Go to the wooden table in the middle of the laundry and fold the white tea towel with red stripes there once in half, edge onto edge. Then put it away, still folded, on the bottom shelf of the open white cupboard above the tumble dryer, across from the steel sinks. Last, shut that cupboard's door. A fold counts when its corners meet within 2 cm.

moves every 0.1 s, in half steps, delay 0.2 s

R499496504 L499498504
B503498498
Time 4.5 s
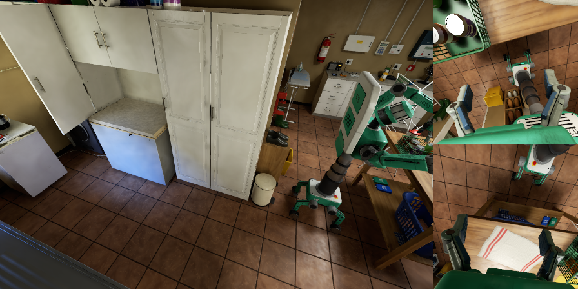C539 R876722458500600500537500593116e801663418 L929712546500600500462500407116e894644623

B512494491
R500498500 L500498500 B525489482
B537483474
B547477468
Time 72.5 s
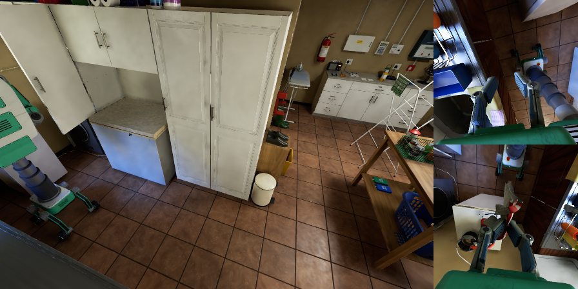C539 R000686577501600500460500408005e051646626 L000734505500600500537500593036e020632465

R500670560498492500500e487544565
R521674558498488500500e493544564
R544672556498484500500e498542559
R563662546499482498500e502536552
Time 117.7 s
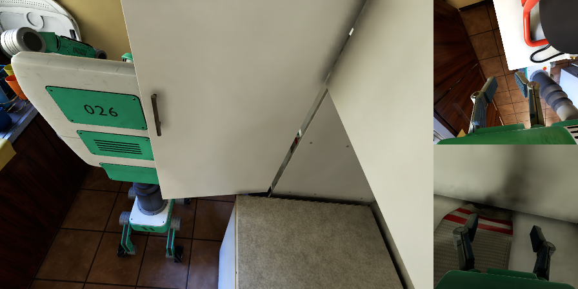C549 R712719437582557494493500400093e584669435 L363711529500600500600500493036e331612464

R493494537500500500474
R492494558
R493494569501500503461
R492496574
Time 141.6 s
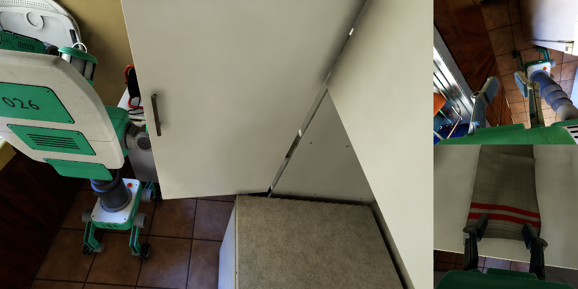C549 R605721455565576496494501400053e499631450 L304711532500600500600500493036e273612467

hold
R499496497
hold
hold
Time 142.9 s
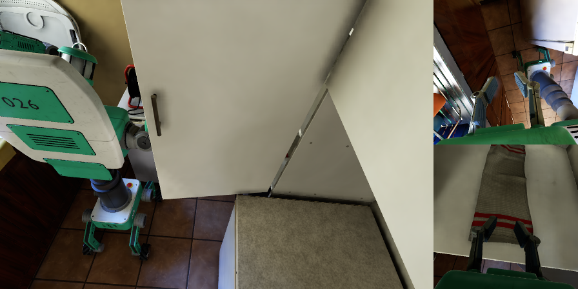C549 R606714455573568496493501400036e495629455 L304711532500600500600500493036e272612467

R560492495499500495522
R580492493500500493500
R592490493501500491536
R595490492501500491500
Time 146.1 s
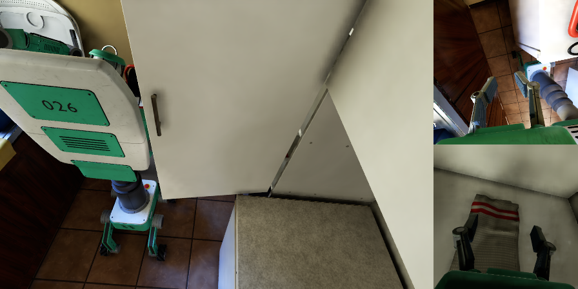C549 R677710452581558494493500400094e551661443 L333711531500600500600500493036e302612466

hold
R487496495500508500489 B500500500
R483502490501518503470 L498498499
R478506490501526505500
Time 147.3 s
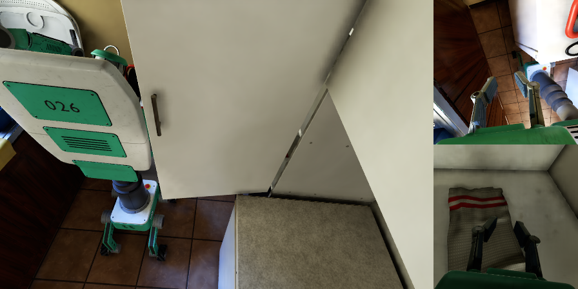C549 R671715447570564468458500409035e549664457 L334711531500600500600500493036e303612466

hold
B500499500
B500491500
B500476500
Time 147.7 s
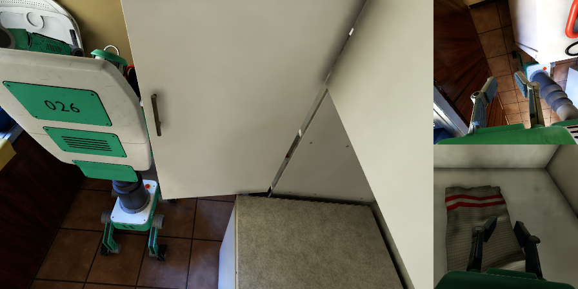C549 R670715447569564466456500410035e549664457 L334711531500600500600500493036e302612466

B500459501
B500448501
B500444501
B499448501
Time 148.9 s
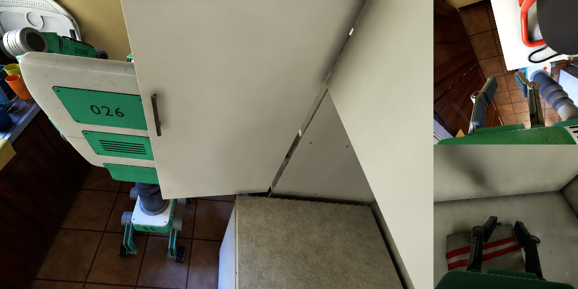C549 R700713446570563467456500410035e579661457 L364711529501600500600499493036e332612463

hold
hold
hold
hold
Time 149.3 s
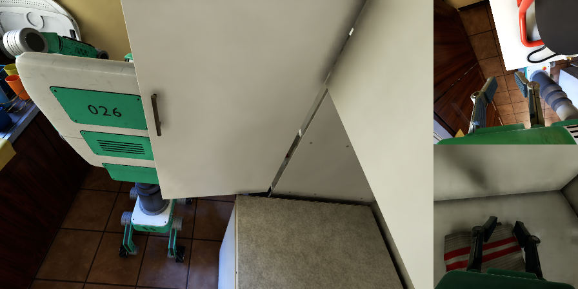C549 R702716446569564466456500410035e581665455 L366711528500600500600500493036e334612463

R503506495500500500497 L497498498 B500500500
R514524492
R521536487
R520530489
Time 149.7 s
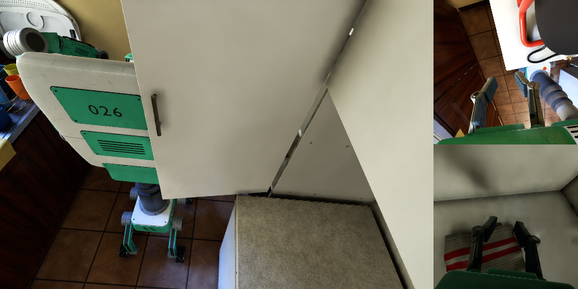C549 R702716446569564466457500410035e581665455 L366711529500600500600500493036e334612463

R509514492
R499500497501500498500
hold
hold
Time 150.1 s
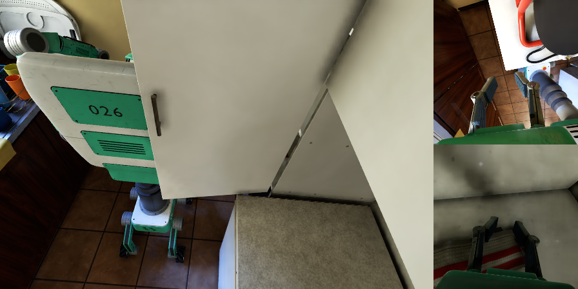C549 R707723444569564466456499410032e586674452 L367711528500600500600500493036e335612463

R495496497
hold
hold
hold
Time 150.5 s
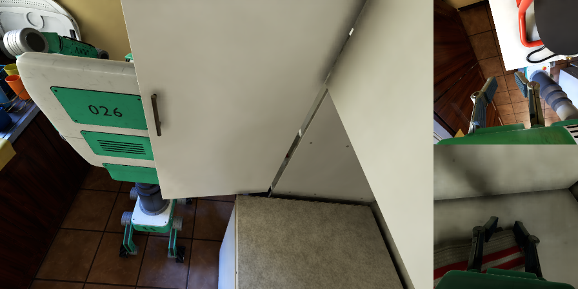C549 R707722444569564466456500410032e585674452 L366711529500600500600500493036e334612463

hold
hold
R494494499
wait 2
R495496497
hold
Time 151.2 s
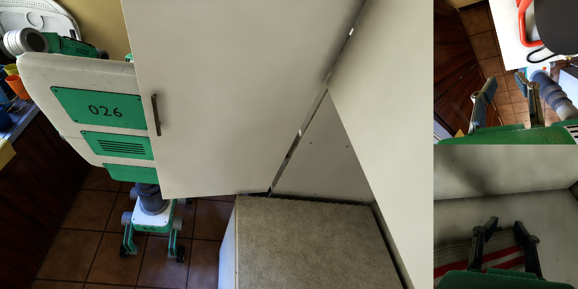C549 R706722444569564466456500410032e585673452 L366711528500600500600500493036e334612463

R497498498
R496504500
R493514500
R493518500
R494516499
R498514496
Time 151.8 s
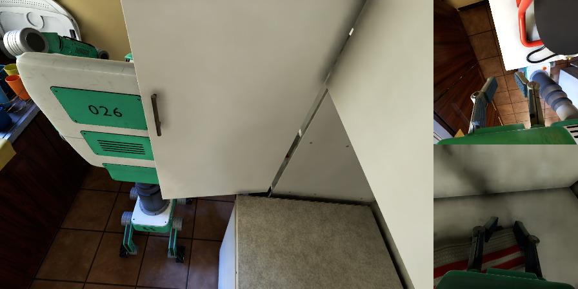C549 R706724445569564466456500410032e585674453 L366711528500600500600500493036e334612463

R496516495
R496514495
R497510494501500503497
R499510495502500504496
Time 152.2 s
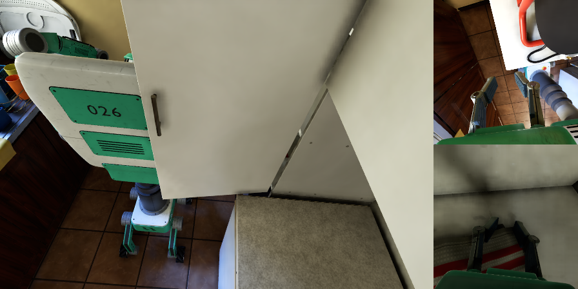C549 R706725445570563466456500410032e585675454 L366711528500600500600500493036e334612463

R499510495501502503490
R499508495501502503500
R497508494501500503493
R498508492501500503500
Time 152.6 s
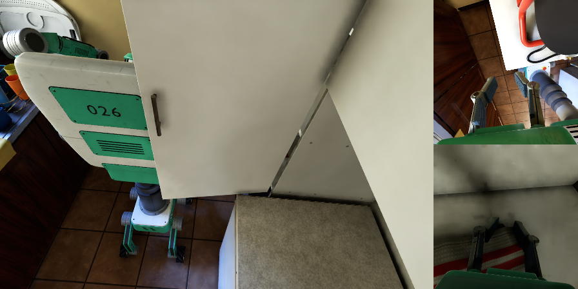C549 R706725445570563467456501410025e585675454 L366711528500600500600500493036e335612463

R498508492499500502491
hold
R495508493501502503497
R495508493501502503500
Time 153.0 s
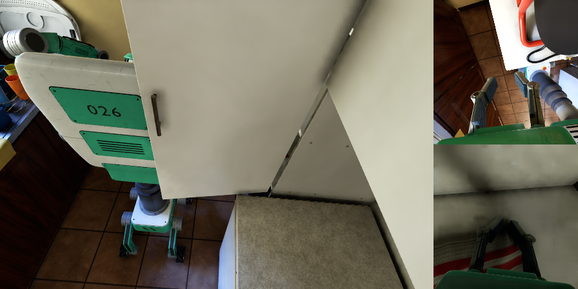C549 R706725445570563467457501410010e585675453 L366711528500600500600500493036e335612463

hold
hold
R499498495
R497496494501500503510
R497490494
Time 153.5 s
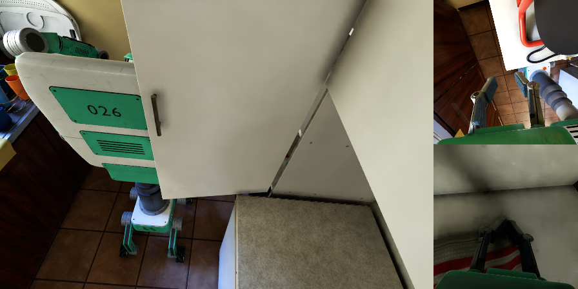C549 R706726445570563467457501410005e585675454 L366711528500600500600500493036e335612463

R494484494500500500530
R495474497
R491466499500500500529
R489464499
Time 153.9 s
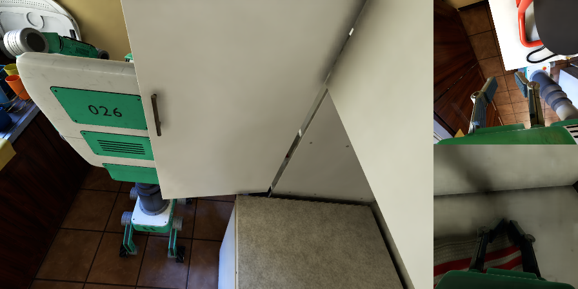C549 R706725445569564467456500410023e585674453 L366711528500600500600500493036e335612463

R488466498
R489478499
hold
hold
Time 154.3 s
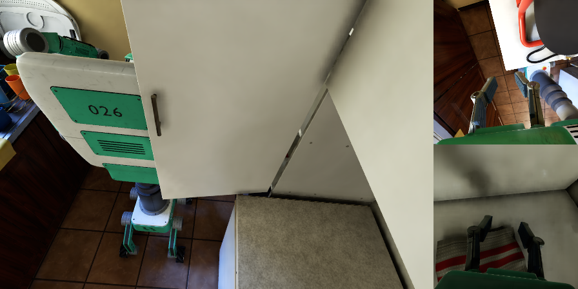C549 R705719445569564467456501410052e584669453 L366711528500600500600500493036e334612463

hold
hold
R498506487
R501516478
R502524471
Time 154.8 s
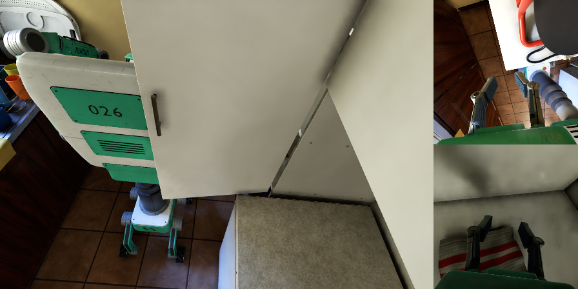C549 R705718445569564467456500410052e583668453 L366711528500600500600500493036e334612463

R502522473
R500512484498500499500
hold
hold
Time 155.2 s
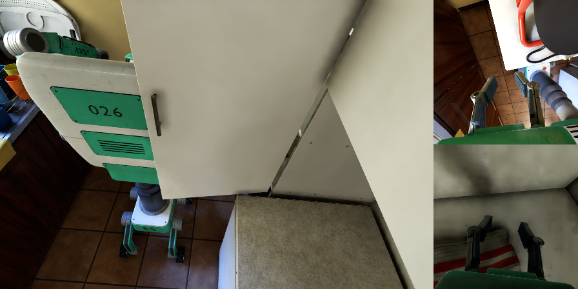C549 R706723440569564467456500410052e585670451 L366711528500600500600500493036e334612463

hold
R495496497
R492500498
R488506500
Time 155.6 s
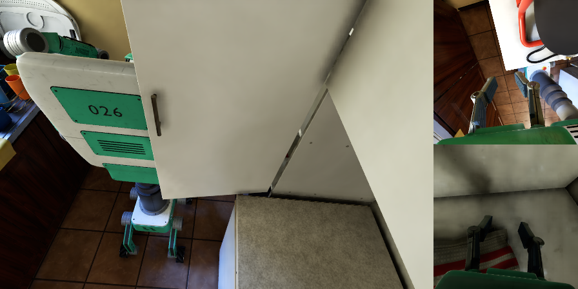C549 R706723440569564466456500410052e585671451 L366711528500600500600500493036e334612463

R488510500
R494510499
R497510498
R497514498
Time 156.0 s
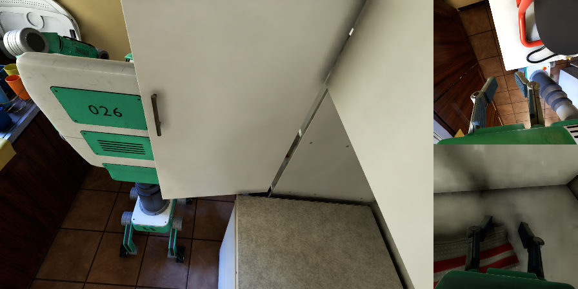C549 R705725440569564466456500410052e584670452 L366711529500600500600500493036e334612463

R497512498
R496508495
hold
hold
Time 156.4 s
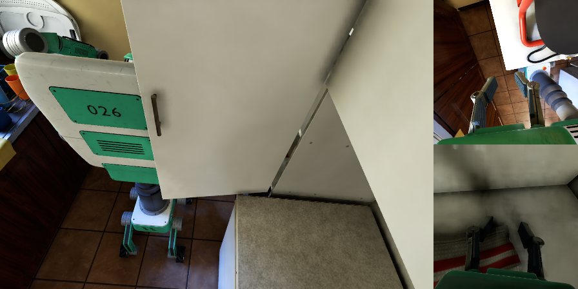C549 R704726440570563466457500410052e584671453 L366711528500600500600500493036e335612463

hold
R498508492
R498506487
R497506482
R499506478
R499506478
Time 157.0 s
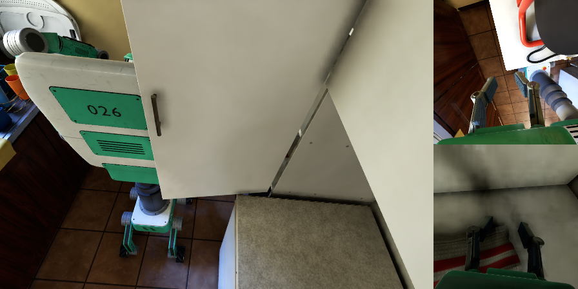C549 R704726440570563467457501410052e584671453 L366711529500600500600500493036e335612463

R499506478
R496506479
R497506477
R497506482
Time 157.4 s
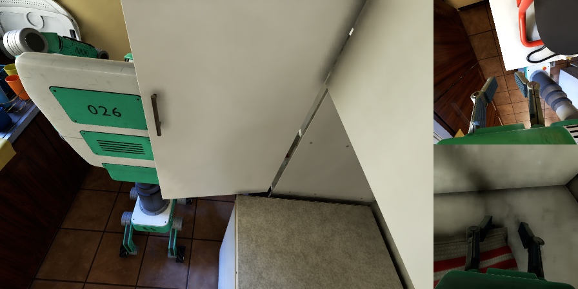C549 R705726437570563467457501410053e585670451 L366711529500600500600500493036e335612463

R498506487
hold
hold
R498496496
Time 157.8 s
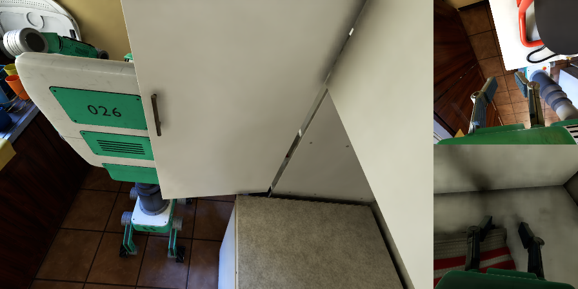C549 R705725435570563467457501410053e585669450 L366711529500600500600500493036e335612463

R497492494499502502496
R499484495
R497476498499500502485
R499478511501500503500
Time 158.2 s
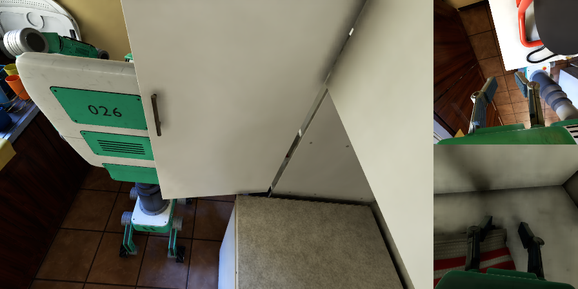C549 R705725434569564466456500410052e585669450 L366711528500600500600500493036e335612463

R500488521501502503500
R500498516
hold
hold
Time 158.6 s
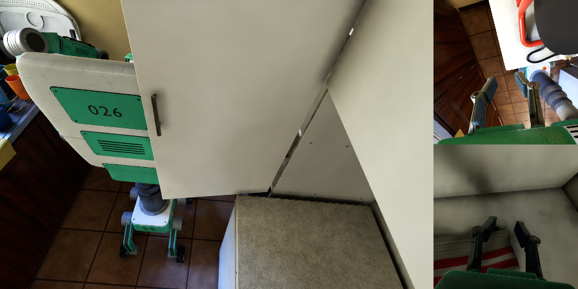C549 R705723437568565466455499410037e585669449 L366711528500600500600500493036e334612463

hold
hold
hold
hold
R497496501
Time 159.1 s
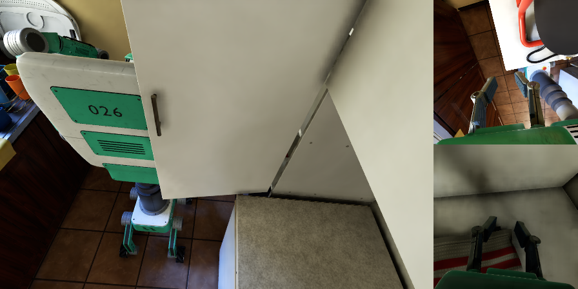C549 R705723438568565466455499411037e585670450 L366711529500600500600500493036e334612463

hold
hold
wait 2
R496500502
R498506508
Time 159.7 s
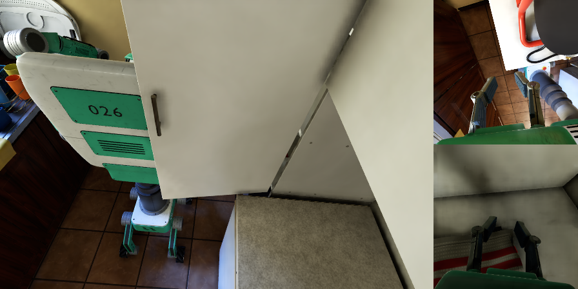C549 R706723438568565466455499411037e585671450 L366711528500600500600500493036e334612463

R497512505
R497514501
R497514498
R495514497
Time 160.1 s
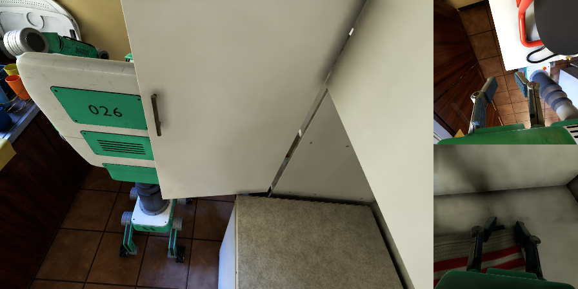C549 R706725439568565465455499411037e586672450 L366711529500600500600500493036e334612463

hold
R496510495
hold
R499508495501500503492
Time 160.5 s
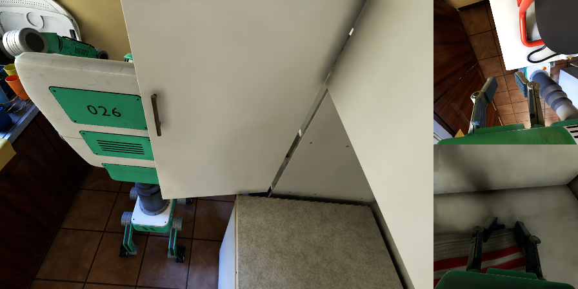C549 R705726440569564466456500410037e586673451 L366711528500600500600500493036e335612463

hold
R497508494
hold
hold
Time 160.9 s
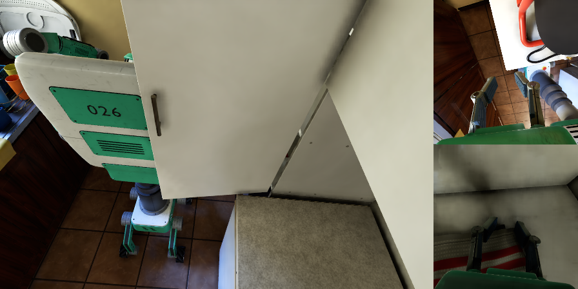C549 R706726440569564466456499410035e586673451 L366711528500600500600500493036e335612463

hold
R497508494501502503496
R498508492
R499506490499500502493
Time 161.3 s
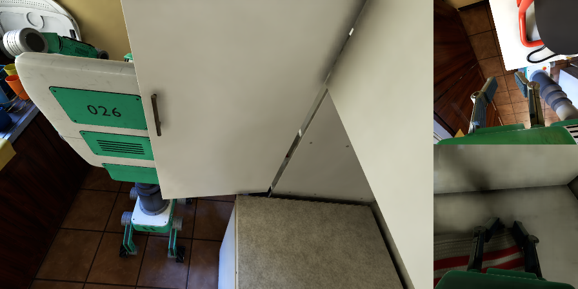C549 R705726440569564466456499410027e586673451 L366711528500600500600500493036e335612463

R498506487
R496506486502500501495
R496508486
R496506486
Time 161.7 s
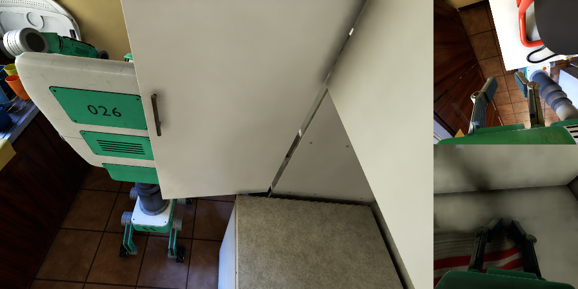C549 R706726439569564466456499410016e586673450 L366711529500600500600500493036e335612463

R496508486499502502500
R496508486
hold
hold
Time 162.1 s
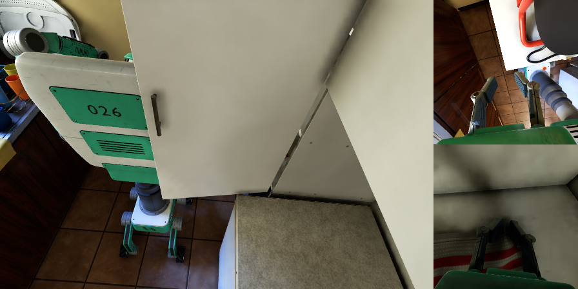C549 R705726438569564466456500410015e586672450 L366711529500600500600500493036e335612463

hold
R499498495
R498496492
R498492492
R494484494499500502520
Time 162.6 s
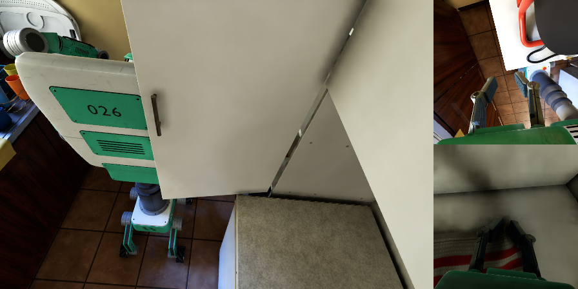C549 R705726438568565466456500410015e586672450 L366711529500600500600500493036e335612463

R494476499
R491470499500500500537
R491468499
R492470498
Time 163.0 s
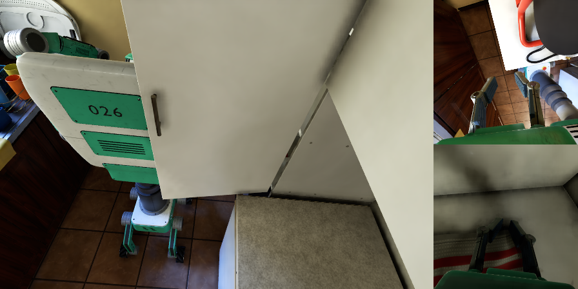C549 R705724437567565466456499410015e585671449 L366711528500600500600500493036e335612463

hold
R495492497
hold
hold
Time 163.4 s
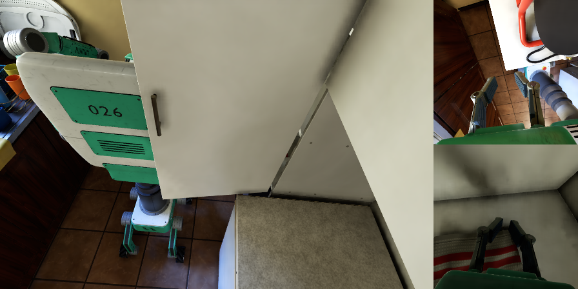C549 R705719437568565466455499410015e584667449 L366711528500600500600500493036e334612463

hold
hold
R500496507500490500505
R503496515502480501512
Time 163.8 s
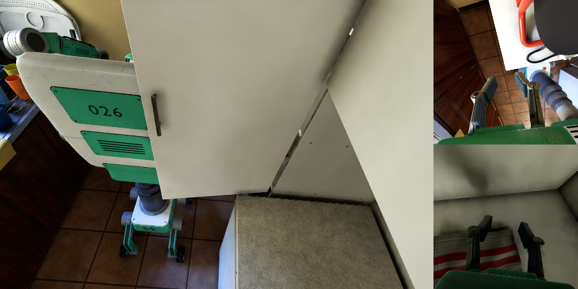C549 R704719437568565466455499411052e584667449 L366711528500600500600500493036e334612463

R505496524504472505500
R505498528503466506504
R505504531503462506500
R506506529503462506500
